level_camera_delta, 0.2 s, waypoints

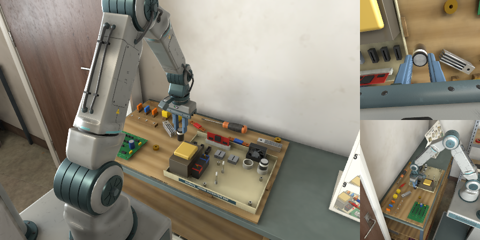R -13 611 818, 0 100 1, -84 -1 54, 26. Base. Camera 702, -1 57 82, 100 2 0

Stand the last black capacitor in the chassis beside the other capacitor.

R547500475499499499475 B500500500
